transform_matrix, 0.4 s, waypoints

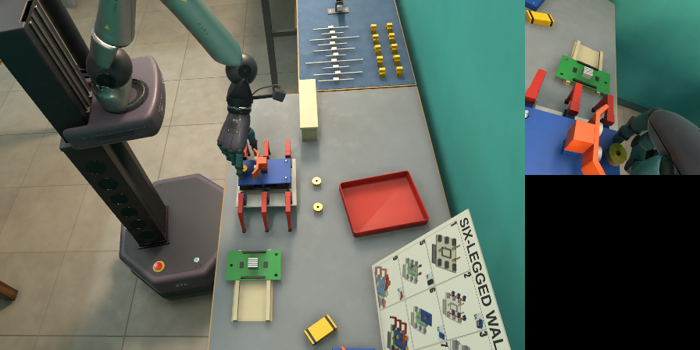R 375 -251 117, 7 -4 -100, -49 -87 0, 55, tips 15 -1 124, 15 94 126, 7 44 74, -10 40 66, -21 39 59. Base. Camera 426 -919 972, -2 58 -81, 98 -13 -12
matrix: 0.867 -0.494 0.067 0.375 -0.493 -0.870 -0.037 -0.251 0.076 -0.001 -0.997 0.117; gripper: 0.055; thumb: 0.015 -0.001 0.124; index: 0.015 0.094 0.126; middle: 0.007 0.044 0.074; ring: -0.010 0.040 0.066; little: -0.021 0.039 0.059
base: 0.000 0.000 0.000

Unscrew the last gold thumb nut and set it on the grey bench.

matrix: 0.870 -0.493 0.003 0.369 -0.493 -0.870 0.000 -0.260 0.002 -0.002 -1.000 0.117; gripper: 0.035; thumb: 0.015 0.014 0.124; index: 0.015 0.080 0.126
base: 0.000 0.001 0.000
